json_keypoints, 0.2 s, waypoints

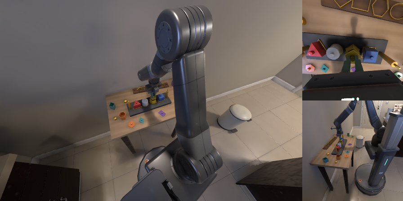R 182 465 921, 0 0 -100, 100 -7 0, 12. Base. Head 54 52. Camera -127 63 1519, 35 49 -79, 81 -58 0
{"arm": {"points": [181.9, 465.6, 1041.2, 165.6, 466.6, 921.2, 197.8, 464.3, 921.1]}, "base": [0.0, 0.0, 0.000], "head": [0.950, 0.915]}

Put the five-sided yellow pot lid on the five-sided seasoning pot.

{"arm": {"points": [181.7, 466.5, 1034.7, 171.5, 467.0, 914.7, 191.5, 465.6, 914.7]}, "base": [0.2, -0.1, -0.001]}
